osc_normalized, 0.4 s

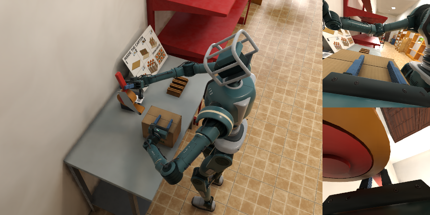R 602 132 1214, 21 84 50, -94 3 33, 22. L 346 132 1039, -4 -100 -2, -100 4 0, 66. Base. Camera -48 1089 2432, 25 -58 -78, -92 -39 -1

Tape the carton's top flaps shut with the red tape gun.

[0.077, -0.005, -0.168, 0.004, 0.118, 0.001, 1.00, 0.000, 0.000, 0.000, 0.000, 0.000, 0.000, -0.20, 0.000, 0.000, 0.000]
